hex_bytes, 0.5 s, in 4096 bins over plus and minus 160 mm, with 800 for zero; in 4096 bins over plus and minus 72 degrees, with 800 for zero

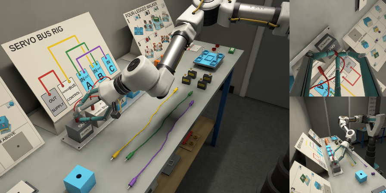R -235 512 620, -77 63 11, -62 -78 9, 11, tips 0 -20 200, 7 3 195, -6 3 195. Base. Camera 610, 0 57 82, 100 1 0

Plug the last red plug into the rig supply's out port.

8018017A9800800800C818007EB7FC9638B387967B8B6879800800800
